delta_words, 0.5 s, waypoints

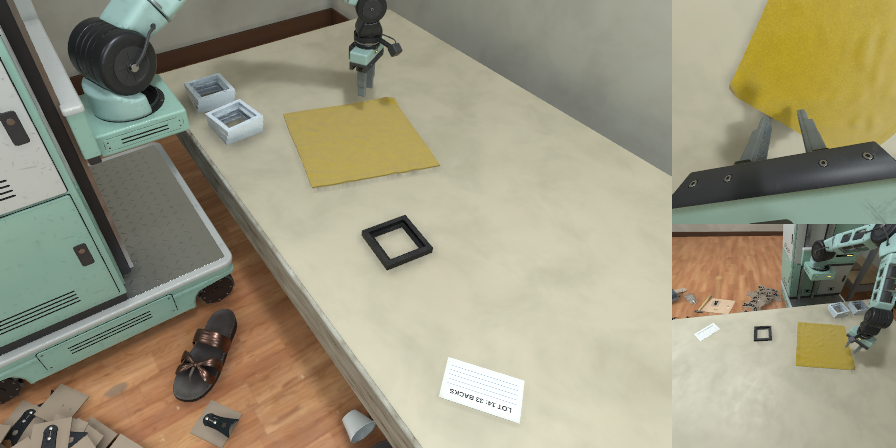R 77 711 1200, 0 100 0, -45 0 -89, 38. Camera 781, 0 72 70, 100 0 0

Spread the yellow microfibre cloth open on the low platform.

R right 42 down 6 away 26 ccw 36 open 3
